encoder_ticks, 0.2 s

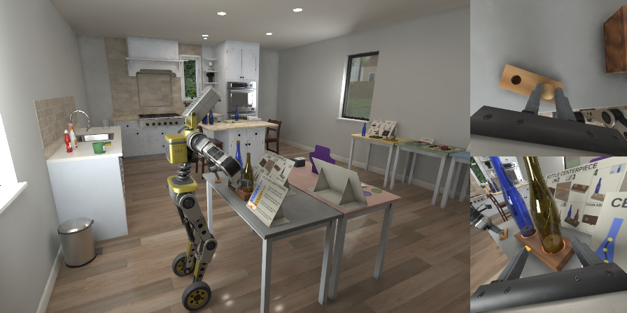R joints 44 79 -100 126 -97 -23 -32, 345 -168 165, 64 71 -29, 74 -67 0, 85. L joints 35 78 -81 122 33 -44 -129, 330 301 47, 36 -10 -93, -26 -97 0, 26. Torso joints 448. Base. Camera -366 -1578 777, 40 88 -26, 91 -42 0
2546,2951,911,3482,943,1786,1678,85,2442,2931,1127,3439,2424,1543,584,26,448,0,0,2048

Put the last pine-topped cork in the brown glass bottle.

2546,2952,911,3482,942,1786,1679,85,2448,2940,1131,3452,2435,1536,579,0,448,0,0,2048
